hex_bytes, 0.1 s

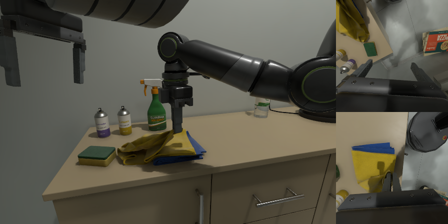R 18 176 432, 0 100 0, 30 0 -96, 4. L -226 20 324, -15 99 -4, -37 -9 -92, 110. Camera 286, -1 29 96, 100 4 0

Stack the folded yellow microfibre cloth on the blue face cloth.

83D81284D800801871F30800800800800800800000
